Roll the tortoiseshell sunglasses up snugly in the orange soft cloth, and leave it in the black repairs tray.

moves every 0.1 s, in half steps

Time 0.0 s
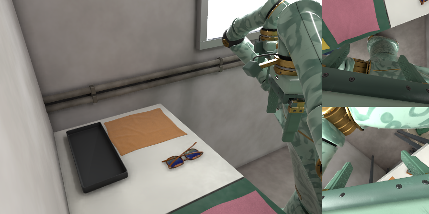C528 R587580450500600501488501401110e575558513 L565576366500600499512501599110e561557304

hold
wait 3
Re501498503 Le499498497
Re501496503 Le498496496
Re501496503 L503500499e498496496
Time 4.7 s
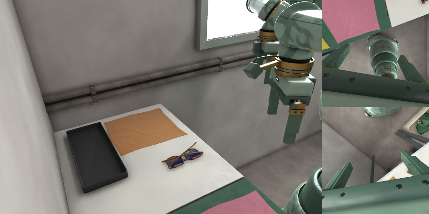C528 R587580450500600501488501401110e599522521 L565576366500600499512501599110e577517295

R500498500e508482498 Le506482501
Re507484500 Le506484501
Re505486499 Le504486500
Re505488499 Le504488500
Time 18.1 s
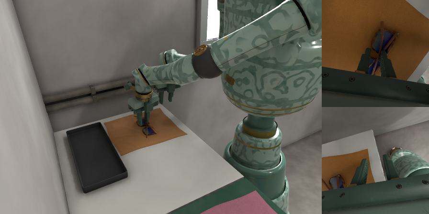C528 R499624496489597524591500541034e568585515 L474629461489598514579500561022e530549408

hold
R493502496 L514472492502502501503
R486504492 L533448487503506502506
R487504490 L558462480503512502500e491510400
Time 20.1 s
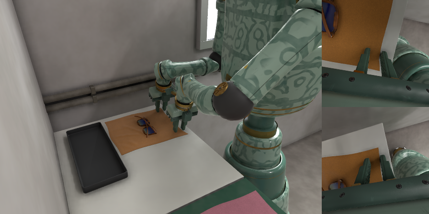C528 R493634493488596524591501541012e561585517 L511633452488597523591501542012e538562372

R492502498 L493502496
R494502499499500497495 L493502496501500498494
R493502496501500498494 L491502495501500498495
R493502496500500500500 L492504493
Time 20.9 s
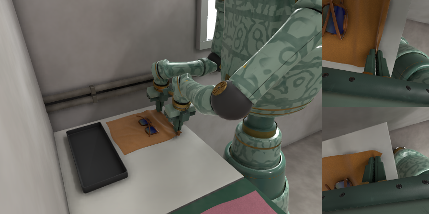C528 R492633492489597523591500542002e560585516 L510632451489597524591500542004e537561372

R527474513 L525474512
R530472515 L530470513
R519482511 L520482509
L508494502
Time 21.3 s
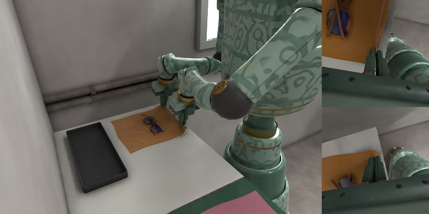C528 R497628494489597523591501541002e566585516 L514627453489597524591500542004e537560371

hold
R500500500
L500500500
R490488494 L490490494
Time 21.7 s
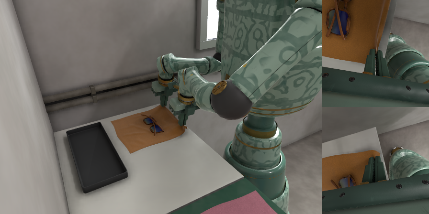C528 R497628494489597523591500541002e566585516 L514627453489597524591500542004e537560371

R463468483 L468468484
R442458473 L448456474
R431462467 L435462469
R430474466 L428478465
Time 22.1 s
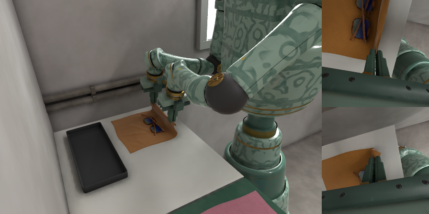C528 R484620488490597523591500541002e555585506 L502619448489597524591500541004e533555368

R427490467 L428494465
R427510467 L431512464
R434532471 L437532468
R449546480 L456548477
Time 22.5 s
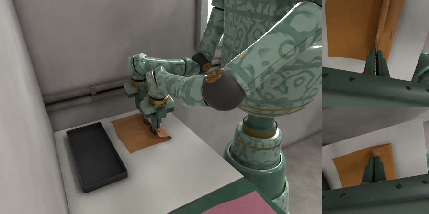C528 R469624481490597524591499541002e539581501 L487623441490597524591499542004e531553368

R474552489 L479554488
R491544499499500502518 L494546494499500502516
R497524501 L499524497
R500508500
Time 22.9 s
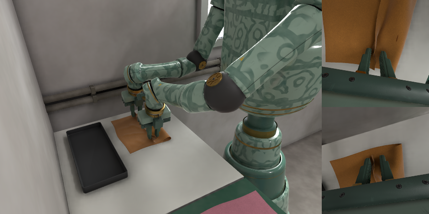C528 R466632480490597524591500541020e535579503 L485631440489597524591500542020e533556372

R500502500 L500502500
hold
hold
L502498501
hold
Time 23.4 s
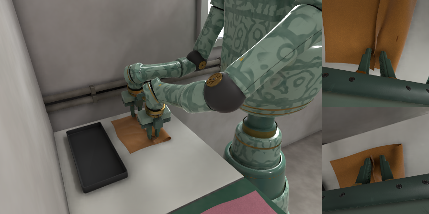C528 R466632480489597523591500542020e535579504 L485631440489597524591500542020e533556372

hold
hold
R471480486500500500507 L471480483500500500508
R442462469500500500511 L440464468500500500511
R423470458 L423472458
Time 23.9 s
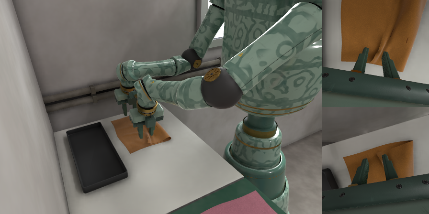C528 R458627476490597523591500542031e529576500 L476626435489596524591500542031e531553371

R419492456500500500503 L420494454499500497503
R428514461 L426516460
R442528469 L443530467
R468526484 L470530480
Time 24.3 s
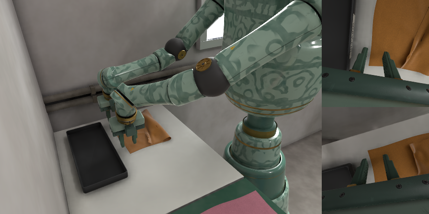C528 R443631468490597524591499542034e512562490 L462630427490597524591499542034e527550382

R489518496 L492524493
R500516500 L502516501
R500512500 L502510501
L501510498
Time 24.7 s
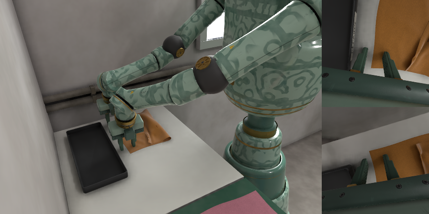C528 R443634468489597524591500542034e509560488 L461632427490597524591500542034e527551386

R500502500
R500502500
hold
hold
R503502502500500500488 L504506500499500502488
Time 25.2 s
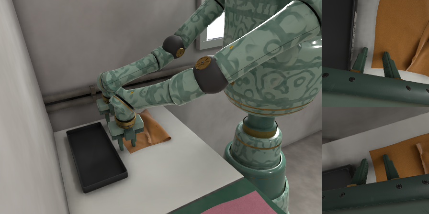C528 R443634468489597524591500542034e509560488 L461632427490597524591499542034e527551386

R507502504500500500477 L508502502499500502477
R508502502 L510502503
R509502505500500500494 L509502505499500502466
R509502505500500500494 L509502505
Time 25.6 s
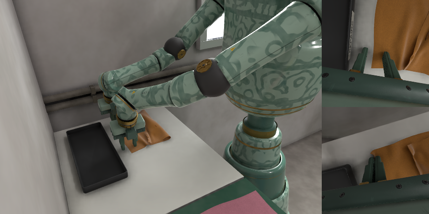C528 R444634469489597523591500542002e511562490 L463632428489597524591500542034e528552383

R509502505 L510502503
R507500504 L506502501
R504498505 L506500501
R507490504 L508490502
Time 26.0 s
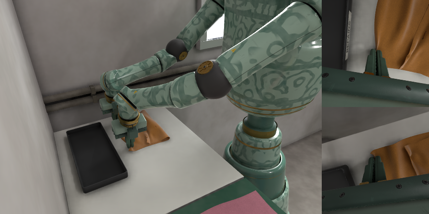C528 R446634469489597523591500542002e513564491 L464632428489596524591500542002e528552382

R510480503 L510480503
R515466506 L513466505e495486469
R518460508 L516458509
R512472507 L513472505
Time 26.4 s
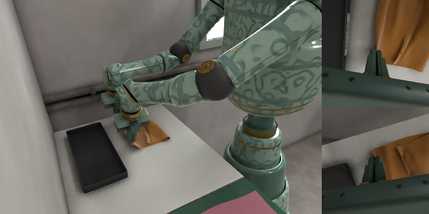C528 R448627470489597523591500542002e517568494 L467626430489597523591501542002e528550375

L505490503
hold
hold
hold
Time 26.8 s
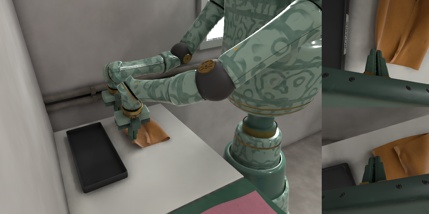C528 R449626471489597523591500542002e517568494 L467625430489597523591500542002e528550374

R524476510 L523474511
R549454519 L547452523
R563454527e559542518 L563452527
R567466532 L567464532
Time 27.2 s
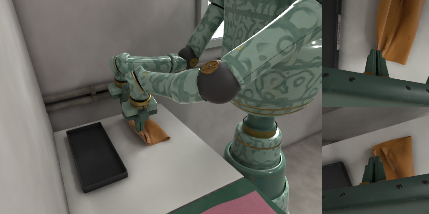C528 R457619474489597523591501542002e526575496 L476617434489597523591501542002e528548368

R571482537 L571480537
R574496536 L574496536
R573512533 L575512534
R571528532 L572524535
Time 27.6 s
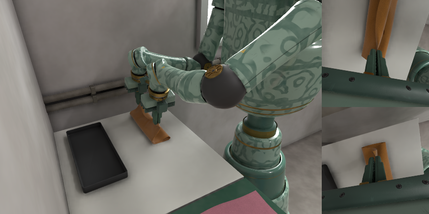C528 R473618482489597523591501542002e542582500 L492616441489597523591500542002e530550365

R564544530 L564540530
R552554526 L552552526
R529554514 L530556515
R510550506500500500518 L511550504502500501518
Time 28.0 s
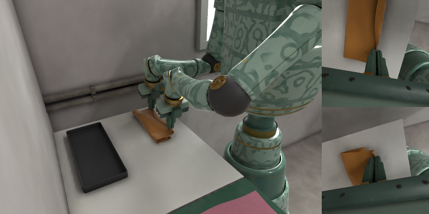C528 R484628487489597523591500541002e552584510 L502627446490597523591500542002e535557368

R503530502 L504530500
R504510500 L504510500
hold
hold
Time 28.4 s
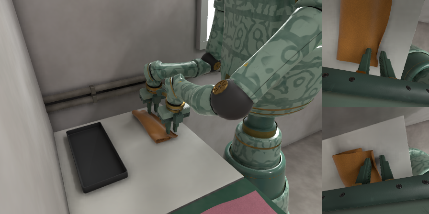C528 R484632487489597523591500541020e552584512 L503631446489597524591500542020e536559369

hold
hold
hold
R509472505500500500516 L509474505500500500516
R512450507500500500540 L512452507500500500540
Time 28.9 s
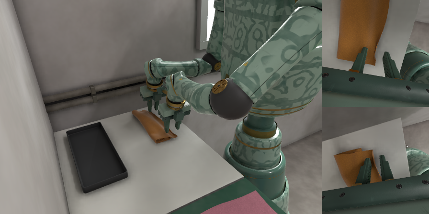C528 R485628488489597523591501542020e553585511 L504627447489596524591500541051e536558368

R490456497500500500540 L492460498500500500535
R461476484501500498540 L466480487500500500540
R442490480503500499540 L448492482500500500537
R440498479502500501540 L449500480
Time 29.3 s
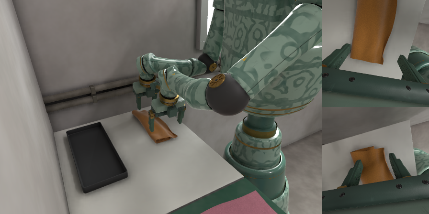C528 R476624485489597524591500542075e547584506 L496623444489597524591500541108e533555367

R464500486500500500540 L469500486
R489498496500500500523
R500498500499500502500
hold
